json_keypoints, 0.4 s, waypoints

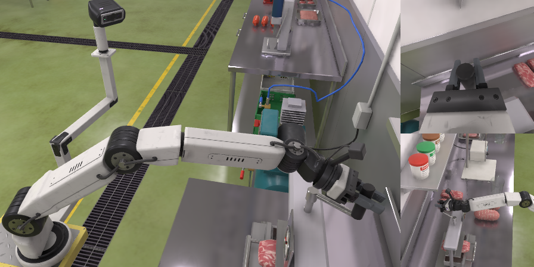R 870 95 1274, 93 -25 -26, -26 -97 0, 23. Camera 620 -407 1772, -17 78 -60, 98 22 0
{"arm": {"points": [758.4, 124.7, 1304.8, 875.8, 115.4, 1273.6, 864.6, 73.7, 1273.6]}}

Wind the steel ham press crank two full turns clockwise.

{"arm": {"points": [738.9, 100.2, 1304.8, 853.4, 80.0, 1273.5, 848.1, 60.2, 1273.5]}}
